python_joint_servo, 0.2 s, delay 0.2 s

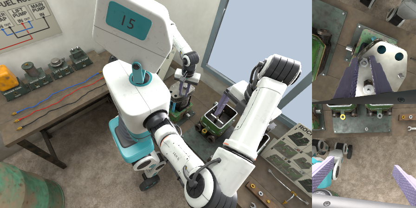R joints 18 129 24 103 -38 115 -152, 247 -365 536, 0 0 -100, 0 -100 0, 128. L joints 120 12 -102 109 -63 76 131, 333 -8 287, 0 0 -100, -65 76 0, 25. Torso joints 371. Base. Camera -118 -462 1036, 29 51 -81, 87 -49 1
right.servo_j([0.309, 2.251, 0.411, 1.799, -0.663, 2.009, -2.658])
right.gripper.move(0.128)
left.servo_j([2.100, 0.209, -1.782, 1.902, -1.100, 1.331, 2.289])
left.gripper.move(0.025)
torso.move(0.371)
base.move(0.000, 0.000, 0.000)

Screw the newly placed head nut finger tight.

left.servo_j([2.118, 0.208, -1.799, 1.903, -1.084, 1.314, 2.431])
left.gripper.move(0.000)
